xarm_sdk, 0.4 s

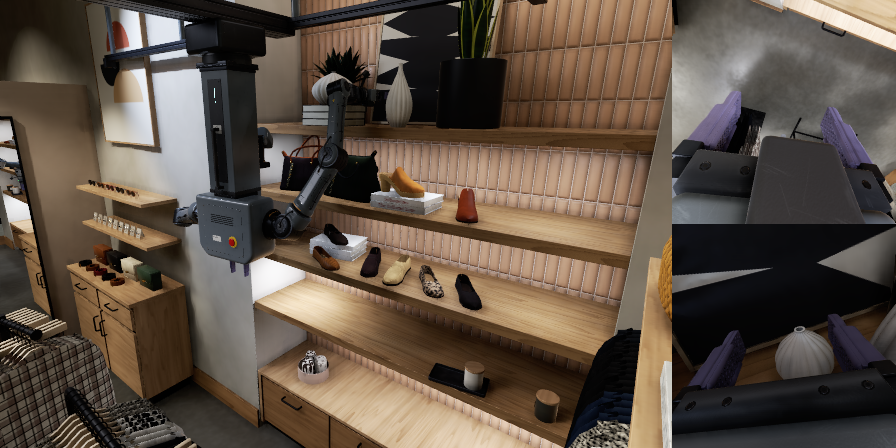R 515 -444 1201, 91 -41 -4, -41 -91 0, 94. L 314 341 252, 0 0 -100, 0 -100 0, 94. Base. Camera -1190 -1240 1131, 82 51 -27, 53 -85 0
right.set_servo_cartesian([515.4, -444.4, 1200.8, -178.6, -87.8, -25.6])
right.set_gripper_position(850)
left.set_servo_cartesian([314.1, 340.6, 252.0, -180.0, 0.0, 0.0])
left.set_gripper_position(850)
base.move(0.0, 0.0, 0.0)

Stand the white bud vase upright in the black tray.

right.set_servo_cartesian([524.8, -450.8, 1199.5, -181.3, -87.2, -25.6])
base.move(0.2, 0.1, 0.0)
